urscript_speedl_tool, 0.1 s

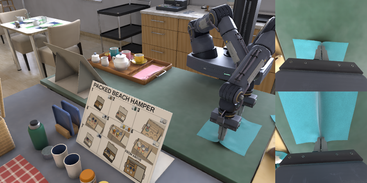R 479 677 893, -1 100 -1, -76 0 65, 2. L 343 677 735, 0 100 0, -76 0 65, 2. Base. Camera 711, -2 51 86, 100 3 0

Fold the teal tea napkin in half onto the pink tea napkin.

speedl(in_tool([0.002, 0.000, -0.070, 0.00, 0.00, 0.00]), a=5) # right
rq_move(255) # right
speedl(in_tool([-0.001, 0.001, -0.068, 0.00, 0.00, 0.00]), a=5) # left
rq_move(255) # left
set_base([0.000, 0.000, 0.00])
